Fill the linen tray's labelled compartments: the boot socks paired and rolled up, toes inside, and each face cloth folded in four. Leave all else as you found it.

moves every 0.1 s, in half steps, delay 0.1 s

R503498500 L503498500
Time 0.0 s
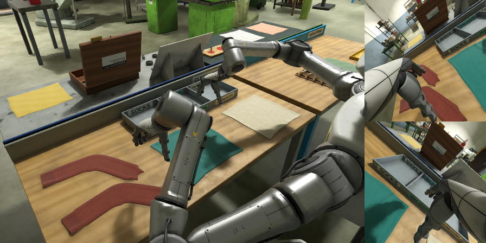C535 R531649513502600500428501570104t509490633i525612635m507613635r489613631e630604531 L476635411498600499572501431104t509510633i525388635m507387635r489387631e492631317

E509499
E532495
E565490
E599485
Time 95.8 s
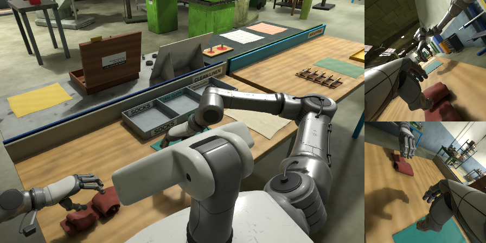C535 R495658424502600501403502525060t512513634i525588636m507588635r488589631e605613421 L424666386542585533431553451058t513486634i525412636m506412635r489411632e356628278

L508484502482502526500
L510484503482502526500
L512486507482502526500
L514488511482504526500
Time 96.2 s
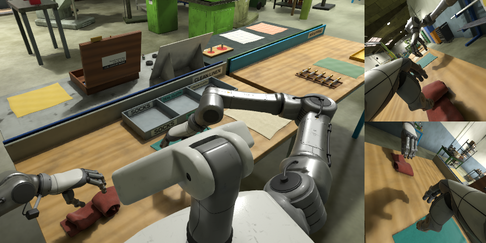C535 R495658424502600501403502525060t512513634i525588636m507588635r488589631e605613421 L425664387526595520422533446059t512487634i525411636m506411635r489410632e355618286

L516490512482504526500
L520492514485502526500
L525492517486502524500
L525494517487502522500
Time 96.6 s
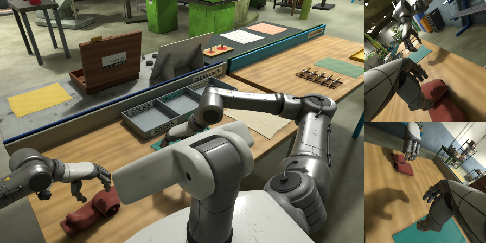C535 R495658425502600501403502525060t512513634i525588636m507588635r488589631e605613421 L428663390508599508417511445059t512487634i525411636m506411635r489410632e355616298

L525496517488502521500
L523496516490502517500
L521496515492502514500
L514496508
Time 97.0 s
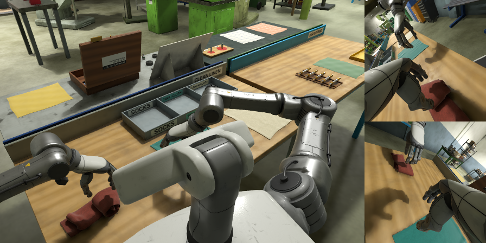C535 R496658425502600501403502525060t512513634i525588636m507588635r488589631e605613421 L432662393495600499416495446059t512487634i525411636m506411635r489410632e358615312

hold
L502498497500500500500
hold
hold
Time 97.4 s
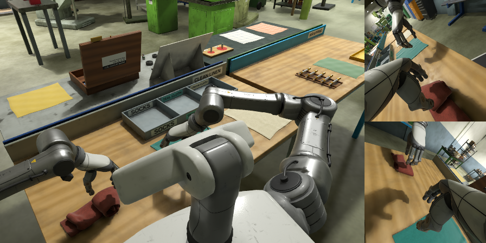C535 R496658424502600501403502525060t512513634i525588636m507588635r488589631e605613421 L434662394492600497416492447059t512487634i525411636m506411635r489410632e359614317

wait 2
L505502503498502503500t500499500i500501500m500501500r500501500
L511506509495504509500
L515510514493506512500
L517512515491506515500
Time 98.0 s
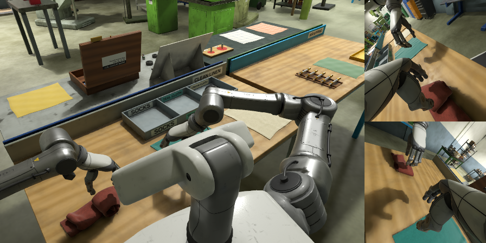C535 R496658424502600501403502525060t512513634i525588636m507588635r488589631e605613421 L434663395490599496415489448058t513486634i525412636m506412635r489411632e360615320

L517516515490506517500
L516518512491508518500
L514520508490508520500
L510524506490508520500
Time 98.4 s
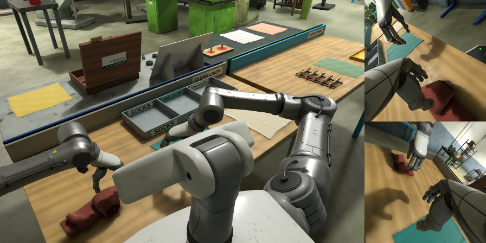C535 R496658425502600501403502525060t512513634i525588636m507588635r488589631e605613421 L437666398478597490415476453057t513486634i525412636m506412635r489411632e365615331

L507526504490506517500
L504526500493504512500
L502524497497502510500
L500524496499500506500
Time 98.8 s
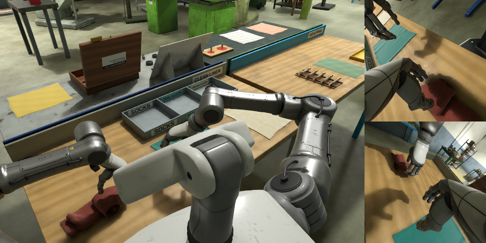C535 R496658425502600501403502525060t512513634i525588636m507588635r488589631e605613421 L439672399466593484417463459057t513486634i525412636m506412635r489411632e369615339

L500524496500500504500
L499520497498500503500
hold
hold
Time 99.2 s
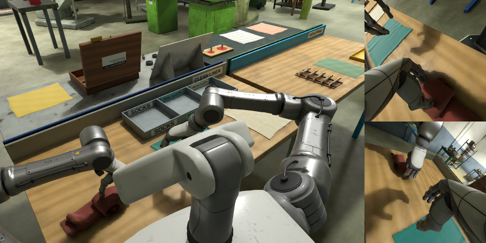C535 R496658425502600501403501525060t512513634i525588636m507588635r488589631e605613421 L439677399463591483418459460057t513486634i525412636m506412635r489411632e371618341

hold
L496500495501498498500t500498500i500502500m500502500r500502500e498498496
L492502493502494497500t501495500i500505500m500505500r500505500e493498489
L491500492504492498500m500505500r500505500
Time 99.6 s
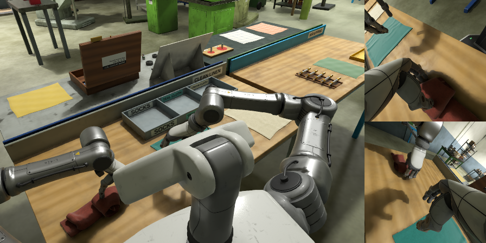C535 R496658425502600501403501525060t512513634i525588636m507588635r488589631e605613421 L438678399463591482419459459055t513485634i525413636m506413635r489412632e371617341

L492500493504492498500t501496500i500505500m500505500r500505500
L492500493502492497500t501496500i500506500m500505500r500505500
L492500493502494497500i500506500m500505500r500506500
L492500493502494497500t501496500i500506500m500505500r500506500
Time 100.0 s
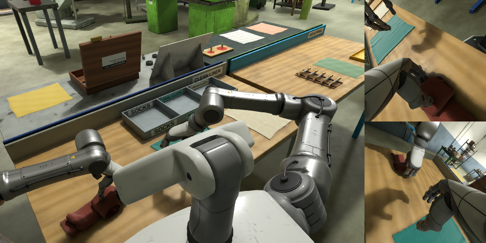C535 R496658425502600501403501525060t512513634i525588636m507588635r488589631e605613421 L437678398466592482420462454043t514479634i525421636m506420635r489419632e369618338

L492502493503492495500t501496500i500506500m500505500r500506500
L491502492503492495500t501496500i500507500m500505500r500506500
L489500491502492497500t501496500i500507500m500505500r500506500
L491498492502492497500t501496500i500507500m500505500r500506500
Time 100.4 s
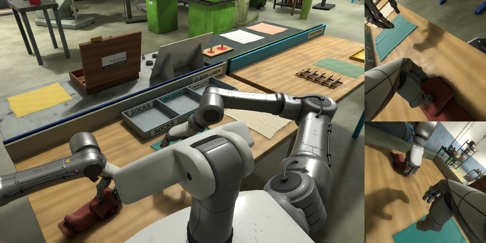C535 R496658425502600501403501525060t512513634i525588636m507588635r488589631e605613421 L435678397470594482422465449032t514475634i525429636m506426635r489427632e367618334

L492500493502494497500t501496500i500507499m500505500r500506500
L494500494t501496500i500507499m500505500r500506500
Lt501495500i500506500m500505500r500506500
Lt501495500i500505500m500505500r500506500
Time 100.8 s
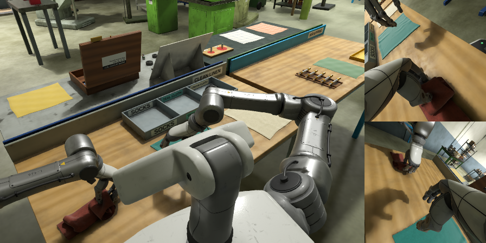C535 R496658425502600501403501525060t512513634i525588636m507588635r488589631e605613421 L434678396472594482423467446021t515471634i525437635m506433636r489435632e365619331

Lt501495500i500506500m500506500r500506499
Lt501494500i500507500m500506500r500506499
Lt501493499i499507499m500506499r500506500
Lt501492499i499509498m500507499r500505500
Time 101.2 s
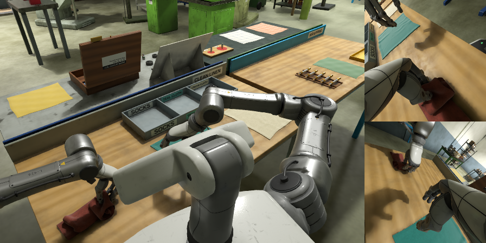C535 R496658425502600501403501525060t512513634i525588636m507588635r488589631e605613421 L434678396472594482423467446013t515469635i526441637m506439636r489442631e365619331

Lt501496499m500506499r500506500
Li499503499m500506499
Lm500507499
Lt501493499i499502499m500502499
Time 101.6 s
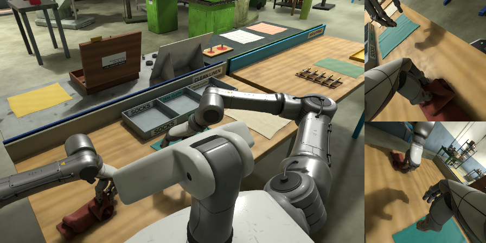C535 R496658425502600501403501525060t512513634i525588636m507588635r488589631e605613421 L434678396472594482423467446011t515471635i525444636m506444636r489447632e365619331

Lt502488498i499506498m500502498
Lt502483496i498508497m500503497
L498494496502498497500t502481496i498509497
L495486492507498492500t502482495i498509497
L493482491509498489500t502482495m499505498
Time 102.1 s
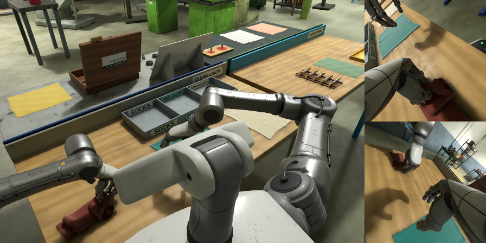C535 R496658425502600501403501525060t512513634i525588636m507588635r488589631e605613421 L433678396473595482423467445009t515469635i525445636m507444636r489447632e365619330

L492480490510498487500t502482495i498509496
L492480490511498486500t502482496r500502499
L490480489512498484500t502483496
L488480488513498482500t502483496i497509497
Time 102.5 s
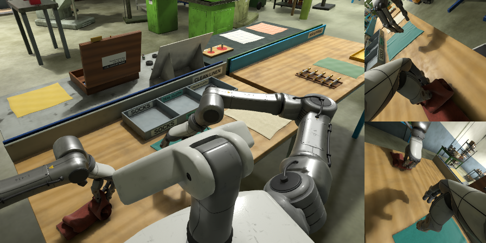C535 R496658425502600501403501525060t512513634i525588636m507588635r488589631e605613421 L432674395481598489421478442008t515468635i526445636m506443636r489447632e361618323

L488482486513498482500t502483495
L487486487514496480500t502483495
L487488487514496480500t502483495i498510496m500506497
L485490486517496480500t502482495
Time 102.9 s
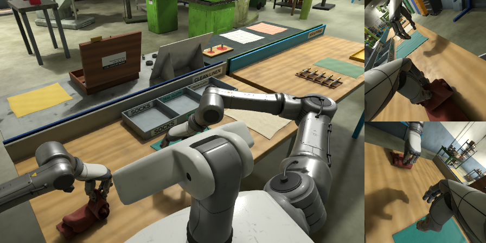C535 R496658425502600501403501525060t512513634i525588636m507588635r488589631e605613421 L430671393494600498420494440007t515468635i525445636m506443636r488447632e358618311

L485490486517498480500t502482495
L484492484517498480500t502482495
L484494484517496480500t502483495
L483496485517496480500t502483496
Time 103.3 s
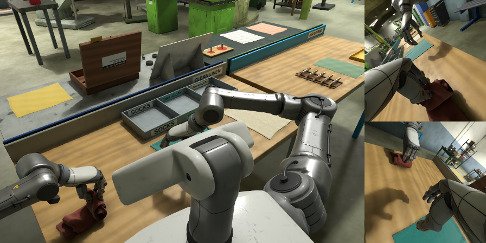C535 R495658425502600501403501525060t512513634i525588636m507588635r488589631e605613421 L427669390508599509422512439007t515468635i526446636m507443636r488447632e356618298

L484498484515498479500t502483496
L486498485515498479500t502483496
L486498485517498480500t502483495
L484500484516496481500t502483495
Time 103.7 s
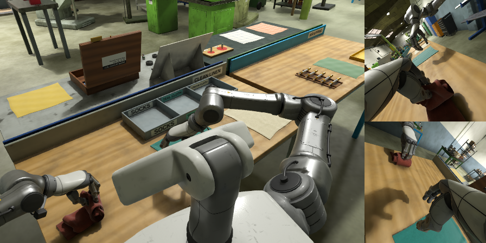C535 R495658425502600501403501525060t512513634i525588636m507588635r488589631e605613421 L424668388523595521427531439007t515467635i526446636m507443636r488447632e355618286

L484502484515496483500t502483495
L484504484515496483500t502483495
L486504485514498485500t502483496
L486506485513498487500t502483496
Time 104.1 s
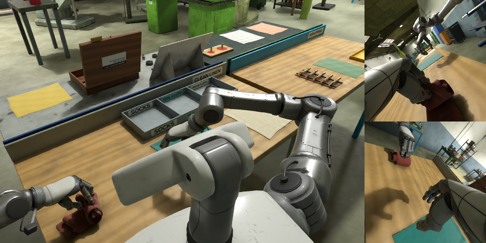C535 R495658424502600501403501525060t512513634i525588636m507588635r488589631e605613421 L421668385533589532433546442006t516467635i527446636m507443636r488447632e356619276

L488508486510498487500t502483496e507532474
L489508487509498489500t502483495e507532476
L490506489508500491500t502483495m500507498e507534481
L495504492506500494500t502483495
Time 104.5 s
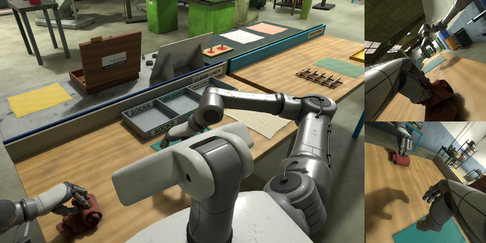C535 R495658424502600501403502525060t512513634i525588636m507588635r488589631e605613421 L418670383540582540439557445006t516467636i527446636m507443636r488447632e357625270

Lt502483495
Lt502483495
Lt502483495
Lt502483495
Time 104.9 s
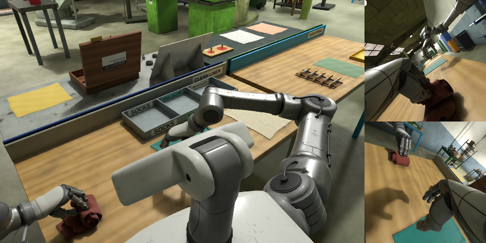C535 R495658425502600501403502525060t512513634i525588636m507588635r488589631e605613421 L417670382543580542440560446006t516467635i527446636m507444637r488447632e358628268

Lt502483495
L499498497t502483495
L498500496501500498500t502483495
L494502494502500497500t502483495
L493504491505498496500t502483495
L492504490505498496500t502483495
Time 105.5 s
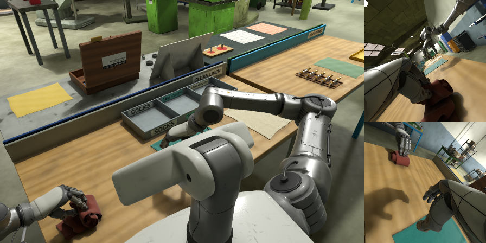C535 R495658425502600501403502525060t512513634i525588636m507588635r488589631e605613421 L416671381543580542441561447006t516467635i527446636m507444637r488447632e358629267

L490506489505498496500t502483495
L488508488503498495500t502483495
L488508488503498495500t502483495
L488508488t502483495
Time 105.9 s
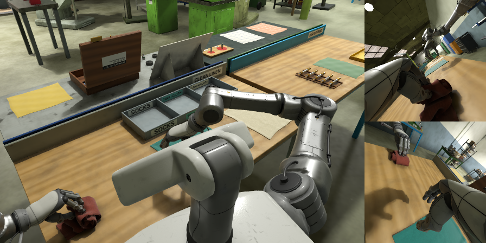C535 R495658424502600501403502525060t512513634i525588636m507588635r488589631e605613421 L414672380545577545444564448006t516467635i527446636m507444637r488447632e360633263

L488508488504500498500t502483495
L488508488504500498500t502483495
L490506489t502483495
L490504489501498498500t502483495e509520489
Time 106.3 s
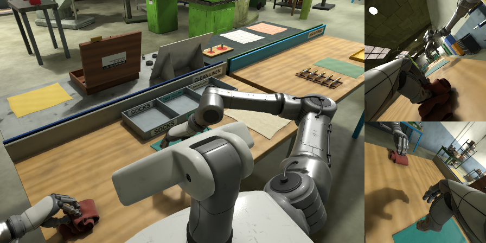C535 R495658425502600501403502525060t512513634i525588636m507588635r488589631e605613421 L411674378547575548446567449006t516467635i527446636m507444637r488447632e362637259

L492502490t502483495e510524487
L495502492t502483495
Lt502483495
Lt502483495
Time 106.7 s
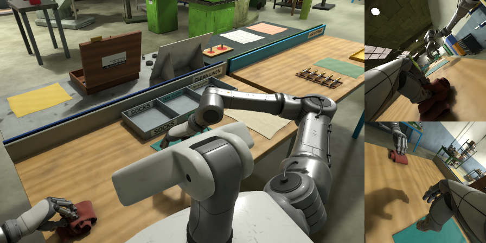C535 R495658424502600501403502525060t512513634i525588636m507588635r488589631e605613421 L409675376547574548447567449006t516467635i527446636m507444637r488447632e363641256

Lt502483495
Lt502483495
Lt502483495
Lt502483495
Lt502483495
L503498499t502483495
Lt502483495
Lt502483495
Lt502483495
Lt502483495
Lt502483495
Lt502483495
Lt502483495
Lt502483495
Lt502483495
Lt502484496i497508497m499505497r500500499
L503496499t501493497i499498500m499496498r500491501
L503494499t499504499i499485501m499488500r500483501
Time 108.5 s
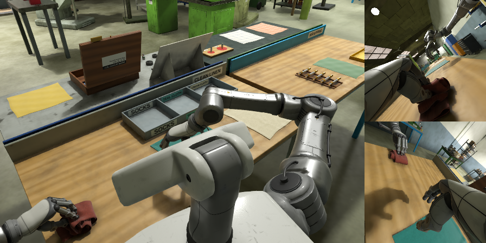C535 R495658424502600501403502525060t512513634i525588636m507588635r488589631e605613421 L410675376547574548447567449006t516467635i526445636m507443637r488447632e363641257

L501492498t498510499i500479500m500485499r500481500
L501492498t498511500i499481500m500486499
L502492497i499489499m500489499r500491499
L501494498t500502500m500494500r500494499
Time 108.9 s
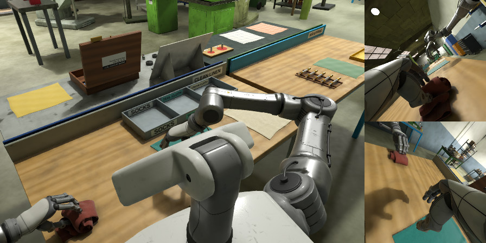C535 R495658424502600501403502525060t512513634i525588636m507588635r488589631e605613421 L410674376547574548447567449034t514476634i526424636m507426635r488427632e363640257

L501494498i500500499m500498500
hold
L501496498
hold
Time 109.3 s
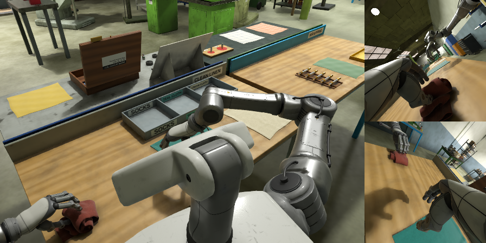C535 R495658424502600501403502525060t512513634i525588636m507588635r488589631e605613421 L410673376547574548447567449038t514476634i525423635m507422635r488422631e363640256

hold
L499482495497500505500t500501500i500499500m500499500r500499500
L495468490492500509500t499504500i500496500m500496500r500496500
L491458488487502513500t499507500i500492500m500492500r500493500
L493460489485504514500t498510500i500490500m500490500r500490500
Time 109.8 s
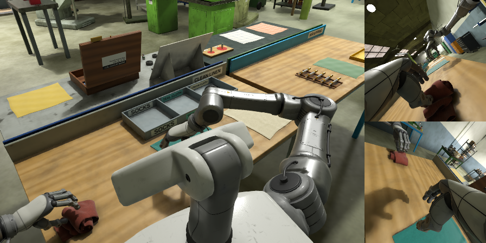C535 R495658424502600501403502525060t512513634i525588636m507588635r488589631e605613421 L409669375544578545444563446043t514479634i525420635m507420635r488419631e362634256

L498468496482504517500t498511500i500489500m500489500r500489500
L504478500483504520500t498511500i500489500m500490500r500489500
L508482502482504522500t498511500i500489500m500489500r500489500
L510484503479504523500t499509499i500491500m500491500r500491500
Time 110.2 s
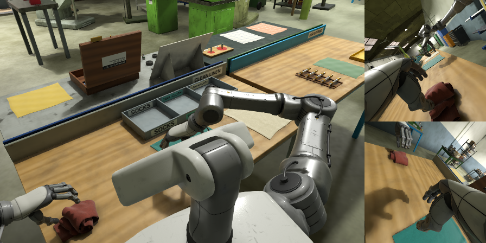C535 R495658425502600501403502525060t512513634i525588636m507588635r488589631e605613421 L408664374534588534435548441070t512492634i525406635m507406635r488405631e359618260

L511486504478504524500
L514488508478504524500
L517488510480504525500t500501500e490490552
L520490514481502524500e489502557
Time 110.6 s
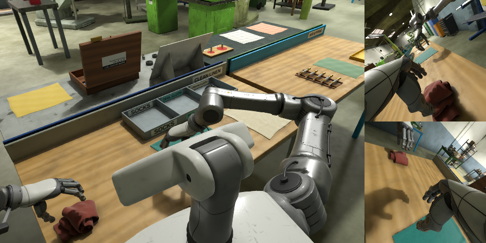C535 R495658424502600501403502525060t512513634i525588636m507588635r488589631e605613421 L410662375519596519427527437084t511499633i525399635m507399635r488398631e357611267

L525490517482502522500
L528492519482504522500
L529494522483504520500
L527494521485502517500
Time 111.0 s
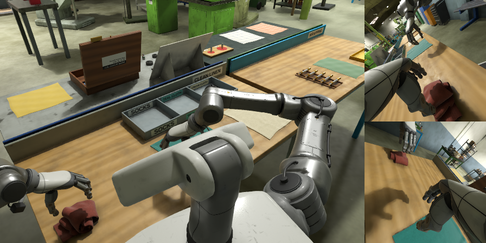C535 R495658424502600501403502525060t512513634i525588636m507588635r488589631e605613421 L414661379503600505422506437084t510499634i525399635m507399635r488398631e355613281

L526496518488502516500
L526498515490502513500
L517498510
hold
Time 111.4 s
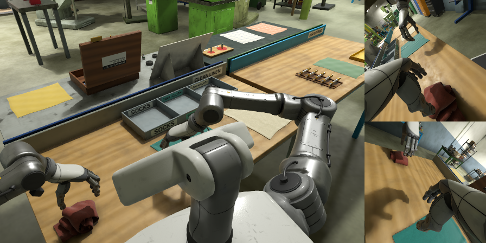C535 R495658425502600501403502525060t512513634i525588636m507588635r488589631e605613421 L419661383493600496422493438084t510499634i525399635m507399635r488398631e355616295

L501498498500500500500
L500498496
hold
hold
hold
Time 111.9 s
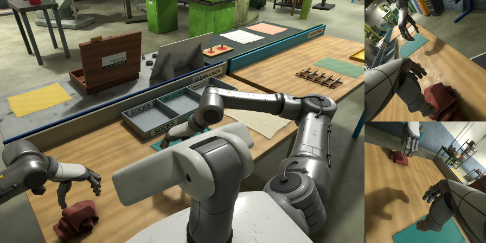C535 R496658425502600501403502525060t512513634i525588636m507588635r488589631e605613421 L419660383493600496422492438084t510499634i525399635m507399635r488398631e355616297

L503504499498500503500t500501500i500499500m500499500r500499500
L503510499496500507500
L505516499494500510500m500499500
L505520499491498511500
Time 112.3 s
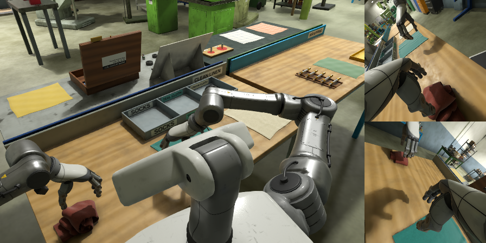C535 R495658425502600501403502525060t512513634i525588636m507588635r488589631e605613421 L419662383490599494422489438086t510500634i525398635m507398635r488397631e355617298

L505526499491498511500
L505530499491498511500
L504532498492500509500
L502534497495500509500
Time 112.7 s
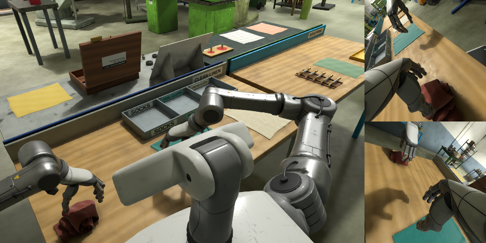C535 R495658425502600501403502525060t512513634i525588636m507588635r488589631e605613421 L420668383483598487424479438086t510500634i525398635m507398635r488397631e356619304

L499532497497500505500
L502532497498500503500
L501526498498500503500
L501522498
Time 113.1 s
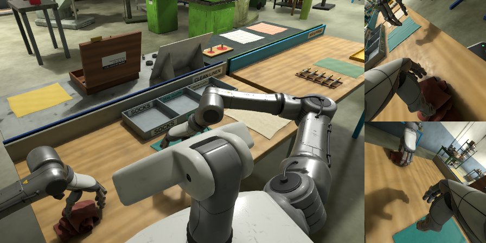C535 R495658425502600501403502525060t512513634i525588636m507588635r488589631e605613421 L420675382480597485425474439086t510500634i525398635m507398635r488397631e357623306

L501512498
hold
hold
hold
L499498497t500497500i500502500m500502500r500502500
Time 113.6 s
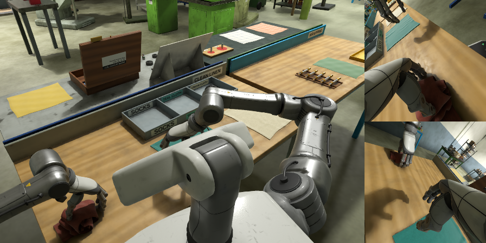C535 R496658425502600501403502525060t512513634i525588636m507588635r488589631e605613421 L420677382479596484425474439086t510500634i525398635m507398635r488397631e357625307

L498498496t501494500i500505500m500505500r500506500
L498500496500498500500
L499500495t501494500i500505500m500505500r500506500
L499498495501498498500t501494500i500505500m500505500r500506500
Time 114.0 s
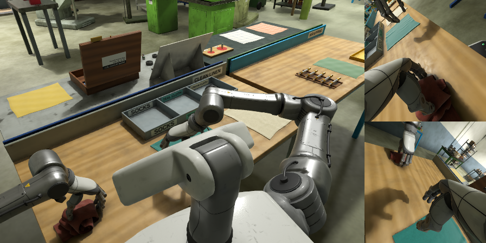C535 R496658425502600501403502525060t512513634i525588636m507588635r488589631e605613421 L419677382479596484426474439076t511495634i525402635m507402635r488403631e357625306

L498498496t501494500i500505500m500505500r500505500
L496498495t501495500i500505500m500505500r500505500
L496500495t501495500i500505500m500505500r500505500
L496500495t501495501i500505500m500505500r500505500
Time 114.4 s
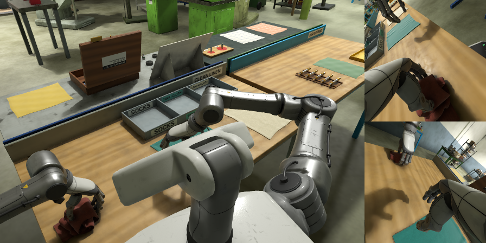C535 R496658425502600501403502525060t512513634i525588636m507588635r488589631e605613421 L418677381480597484426474438063t512488634i525409635m507409635r488409631e357625305

L496500495501498498500i500505500m500505500r500505500
Lt501496500i500505500m500505500r500505500
L498500496t501496500i500505500m500505500r500505500
L498500496i500505500m500505500r500505500
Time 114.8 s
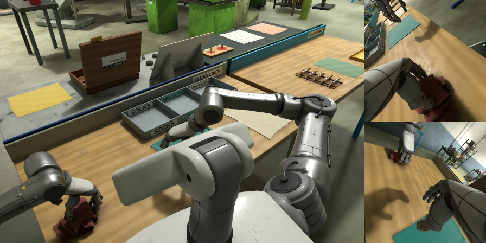C535 R496658425502600501403502525060t512513634i525588636m507588635r488589631e605613421 L418677381481597485426475437052t513483634i525415635m507415636r488416631e357624303

L496500495503498499500t501496500i500505500m500505500r500505500
Lt501496500i500505500m500505500r500505500
L497498493t501496500i500505500m500505500r500505500
Lt501496500i500505500m500505500r500505500
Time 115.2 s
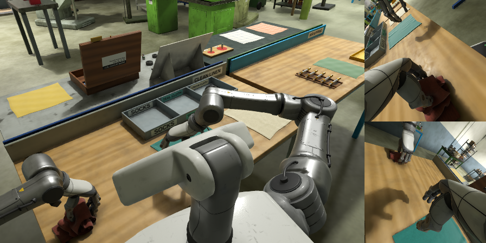C535 R496658425502600501403502525060t512513634i525588636m507588635r488589631e605613421 L417678381481597486427476436041t514479634i525421635m506421635r488422631e356624301

L498498496t501496500i500505500m500505500r500505500
L498500496t501495500i500505500m500505500r500505500
Lt501495500i500506500m500505500r500505500
Lt501495500i500506500m500505500r500505500
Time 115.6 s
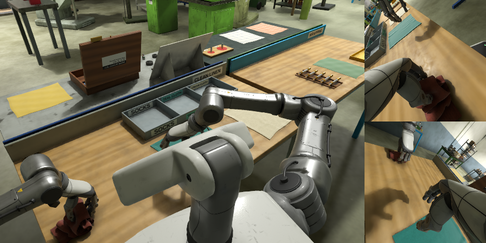C535 R496658425502600501403502525060t512513634i525588636m507588635r488589631e605613421 L416678380481597486427476436031t514475634i525427636m506427636r488428631e356624301

Lt501495500i500506500m500506500r500505500
Lt501495500i500506500m500506500r500505500
Lt501494500i499506500m500506500r500505500
Lt501494500i499507500m500506500r500505500
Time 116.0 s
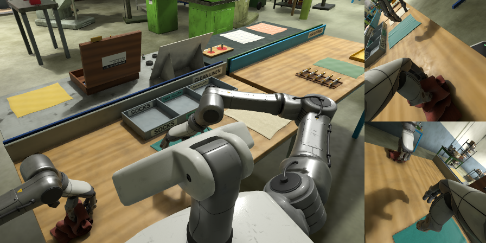C535 R496658425502600501403502525060t512513634i525588636m507588635r488589631e605613421 L416678380481597486427476436020t515470635i525434636m506434636r488434631e356624300

L501498498t501493499i500507499m500506499r500505500
Lt501492499i500508499m500507499r500505500
Lt501497499i500508499m500507499r500506500
Lm500507499r500506500
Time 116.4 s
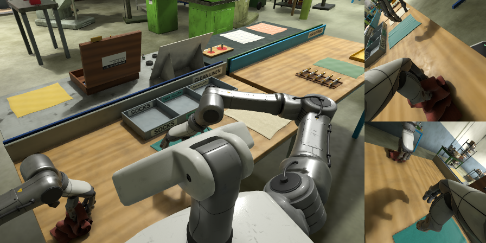C535 R496658425502600501403502525060t512513634i525588636m507588635r488589631e605613421 L416677380481597486427476436013t515469635i526440636m507439636r488440632e356624301

Li499508498m500507499r500506499
Li499507498m500507499r500506499
Lt501492499i499503499m500502499
Lt502487498i498505499m499503498
